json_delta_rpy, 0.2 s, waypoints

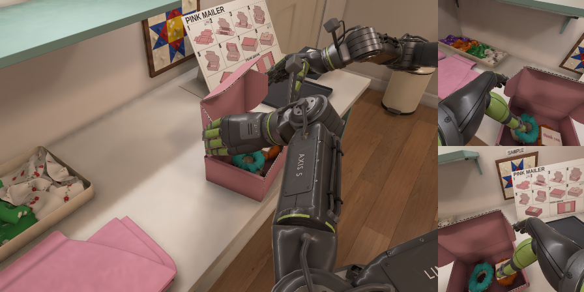R 507 -112 184, 39 59 -71, 83 -56 0, 96, tips 15 -12 123, 21 104 125, 4 106 126, -13 107 122, -28 104 102. L 514 106 183, 40 -58 -71, -83 -56 -1, 96, tips 16 12 123, 21 -106 124, 4 -106 126, -13 -106 122, -28 -104 102. Base. Camera 274 599 596, 38 -67 -64, -87 -50 0

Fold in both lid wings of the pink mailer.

{"right": {"position": {"x": -2.0, "y": 5.0, "z": -0.6}, "rotation": {"roll": 0.0, "pitch": 0.1, "yaw": 0.0}, "thumb": {"thumb_x": 0.0, "thumb_y": -0.4, "thumb_z": 0.7}, "index": {"index_x": 1.0, "index_y": 3.3, "index_z": -1.1}, "middle": {"middle_x": 0.1, "middle_y": 0.2, "middle_z": 0.0}, "ring": {"ring_x": 0.1, "ring_y": -0.8, "ring_z": 0.0}, "little": {"little_x": 0.1, "little_y": -0.7, "little_z": 0.3}}, "left": {"position": {"x": -3.4, "y": -7.3, "z": 0.0}, "rotation": {"roll": 0.0, "pitch": 0.1, "yaw": 0.0}, "index": {"index_x": -0.2, "index_y": 0.5, "index_z": 0.0}, "middle": {"middle_x": 0.1, "middle_y": -0.2, "middle_z": 0.0}, "ring": {"ring_x": 0.1, "ring_y": 0.0, "ring_z": 0.0}, "little": {"little_x": 0.4, "little_y": 0.3, "little_z": 0.3}}, "base": {"forward": -0.1, "left": -0.2, "turn_left": 0.0}}
